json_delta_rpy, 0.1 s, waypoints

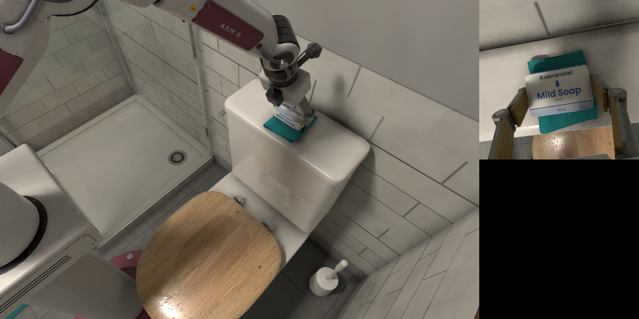R 689 -198 50, 41 1 -91, 4 -100 0, 90. Camera 206 -472 592, 41 40 -82, 69 -72 -1

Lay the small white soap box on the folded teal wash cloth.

{"arm": {"position": {"x": 0.0, "y": 0.1, "z": -2.0}, "rotation": {"roll": 0.2, "pitch": 0.0, "yaw": -0.9}, "grip": 0.56}}
